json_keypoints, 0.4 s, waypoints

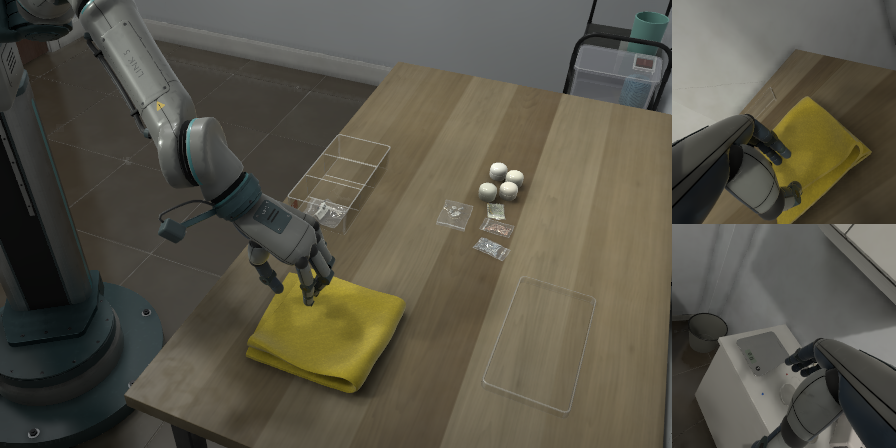R 499 0 354, 0 0 -100, 98 -17 0, 93, tips 15 -10 122, 21 103 119, 4 105 123, -13 105 119, -28 101 98. L 644 546 51, -6 12 -99, -58 -81 -7, 32, tips 15 -25 121, 21 -72 123, 4 -72 123, -12 -73 120, -28 -75 107. Camera 1244 466 658, -75 17 -63, 21 98 1
{"right": {"points": [499.0, 0.0, 473.6, 443.4, 10.0, 353.6, 554.7, -9.8, 353.6], "thumb": [14.8, -9.7, 122.0], "index": [21.3, 103.4, 119.1], "middle": [3.9, 105.1, 122.9], "ring": [-12.6, 105.4, 119.5], "little": [-28.4, 101.5, 98.4]}, "left": {"points": [650.8, 530.6, 169.7, 628.7, 524.5, 49.2, 658.9, 566.5, 52.6], "thumb": [15.5, -25.0, 121.2], "index": [21.1, -71.8, 123.3], "middle": [4.1, -71.9, 122.6], "ring": [-12.3, -73.0, 119.7], "little": [-27.7, -74.6, 107.5]}}

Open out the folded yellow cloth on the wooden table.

{"right": {"points": [499.0, 0.3, 473.5, 443.2, 10.2, 353.6, 554.6, -9.5, 353.5]}, "left": {"points": [650.7, 531.1, 153.7, 628.2, 524.1, 33.0, 659.7, 568.0, 36.7], "thumb": [15.5, -22.7, 121.3], "index": [21.1, -71.6, 122.7], "middle": [4.1, -72.5, 122.6], "little": [-27.6, -74.7, 107.5]}}
